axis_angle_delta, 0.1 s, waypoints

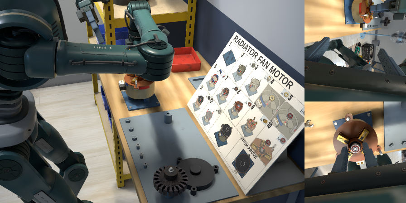R 396 31 125, 1 0 -100, -1 -100 0, 33. L 289 247 178, 19 -79 -59, -24 -62 75, 110. Base. Camera 139 -965 711, 24 78 -57, 96 -29 1

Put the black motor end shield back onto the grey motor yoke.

right position: -0.1 -0.1 1.0; gripper: 3.4
base: 0.0 -0.1 0.0
